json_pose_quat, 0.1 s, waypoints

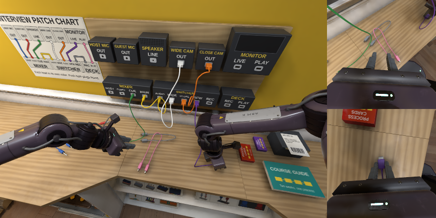R 422 -272 17, 1 -41 -91, -100 -3 0, 19. L 474 126 131, 35 -51 -78, -82 -57 0, 30. Base. Head -2 44. Camera 138 -3 656, 72 -3 -70, -4 -100 0
{"right": {"position": [0.422, -0.272, 0.017], "rotation": [0.145, 0.701, -0.682, 0.150], "gripper": 0.019}, "left": {"position": [0.474, 0.126, 0.131], "rotation": [0.152, 0.838, -0.437, 0.291], "gripper": 0.030}, "base": [0.000, 0.000, 0.000], "head": [-0.042, 0.768]}

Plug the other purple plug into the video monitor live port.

{"right": {"position": [0.429, -0.289, 0.067], "rotation": [0.137, 0.733, -0.648, 0.157], "gripper": 0.000}, "left": {"position": [0.474, 0.126, 0.132]}, "head": [-0.042, 0.776]}
